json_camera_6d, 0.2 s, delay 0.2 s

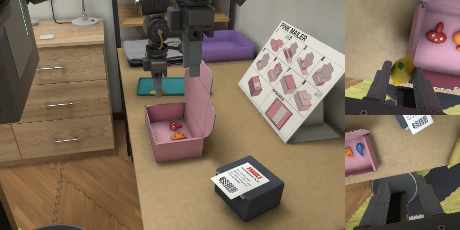R 37 -98 628, 0 85 52, 22 51 -83, 38. L -48 -80 1035, -1 85 53, 16 52 -84, 31. Base. Camera 585, 0 -85 -52
{"right": {"position": [0.037, -0.098, 0.628], "rotation": [0.976, -0.114, 0.184, 0.216, 0.509, -0.833], "gripper": 0.038}, "left": {"position": [-0.048, -0.080, 1.035], "rotation": [0.987, -0.078, 0.138, 0.158, 0.520, -0.840], "gripper": 0.031}, "base": [0.000, 0.000, 0.000]}

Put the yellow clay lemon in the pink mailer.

{"right": {"position": [0.037, -0.098, 0.629], "rotation": [0.976, -0.114, 0.184, 0.216, 0.509, -0.833], "gripper": 0.038}, "left": {"position": [-0.025, -0.022, 0.949], "rotation": [0.981, -0.098, 0.168, 0.194, 0.509, -0.838], "gripper": 0.029}, "base": [0.000, 0.000, 0.000]}
